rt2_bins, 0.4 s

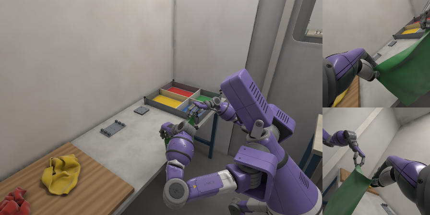R 527 -123 1028, 32 76 -57, 22 53 82, 0, tips 15 41 125, 21 52 126, 4 51 126, -13 47 121. L 532 128 1029, 31 -9 -95, -91 27 -32, 0, tips 14 -44 122, 21 -56 125, 4 -54 124, -13 -51 122. Base. Camera 24 841 1760, 52 -68 -52, -80 -60 -2

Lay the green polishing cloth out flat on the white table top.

0 160 128 96 133 126 131 255 128 128 128 128 128 128 128 128 128 128 128 128 159 129 95 131 141 130 255 128 128 128 128 128 128 128 128 128 128 128 128 128 128 128
